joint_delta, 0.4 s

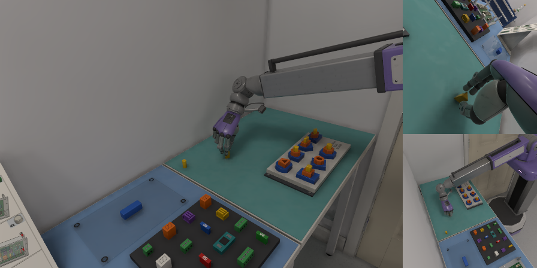R joints 2 73 294 39 -78 -116, 782 87 777, 14 3 -99, -19 98 0, 21, tips 15 30 121, 23 65 123, 6 66 123, -9 31 78, -18 32 70. Torso joints 706. Base. Camera 280 704 1272, 63 -62 -47, -72 -69 -6

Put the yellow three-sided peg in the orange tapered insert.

R499495501501505497495t500500500i501499500m500500500r501500500l500500501 B500500500
